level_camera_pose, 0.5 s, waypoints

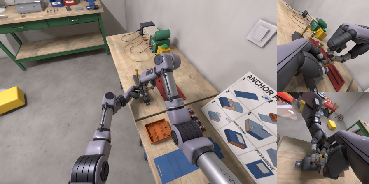R 46 557 461, 0 100 0, -99 0 10, 1, tips 15 34 108, 22 56 109, 5 44 70, -11 40 62, -27 38 56. L 43 585 457, 99 16 2, 2 0 -100, 5, tips 15 -37 124, 21 -57 125, 5 -57 126, -12 -43 56, -28 -40 51. Base. Head -16 52. Camera 1457, 0 78 62, 100 0 0
R512639365500600500401500510001t500500500i500500500m500500500r500500500l500500500 L511646364599516502502500400005t500500500i500500500m500500500r500500500l500500500 B500500500 E500500

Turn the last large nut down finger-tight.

R512639364500600500459500591000t502508497i499493497m500500495r500501496l500501497 L511646364599516502502500400000t502481492i499509497m500512494
